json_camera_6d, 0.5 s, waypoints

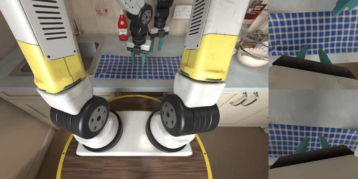R 139 -263 712, 0 61 79, 96 -23 17, 46. L 25 -155 628, 2 49 87, 96 24 -16, 46. Head 0 52. Camera 1395, 0 -61 -79
{"right": {"position": [0.139, -0.263, 0.712], "rotation": [-0.282, -0.757, 0.590, 0.959, -0.225, 0.169], "gripper": 0.046}, "left": {"position": [0.025, -0.155, 0.628], "rotation": [0.287, -0.840, 0.460, 0.958, 0.241, -0.158], "gripper": 0.046}, "head": [0.002, 0.908]}

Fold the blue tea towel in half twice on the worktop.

{"right": {"position": [0.083, -0.276, 0.719], "rotation": [0.000, -0.793, 0.610, 1.000, 0.001, 0.001], "gripper": 0.046}, "left": {"position": [0.082, -0.143, 0.615], "rotation": [0.005, -0.887, 0.462, 1.000, 0.004, -0.004], "gripper": 0.046}, "head": [0.002, 0.907]}
